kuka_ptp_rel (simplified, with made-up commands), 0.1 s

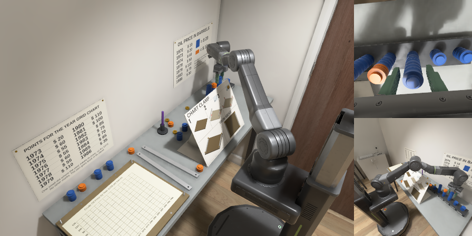R joints 38 70 26 0 83 -38, 601 -510 118, -1 0 -100, 1 -100 0, 50. Torso joints 455. Base. Camera -81 882 1011, 46 -63 -62, -80 -60 1

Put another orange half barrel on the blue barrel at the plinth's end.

PTP_REL {A1 -0.01, A2 -0.16, A3 0.06, A4 0.00, A5 0.10, A6 0.01}
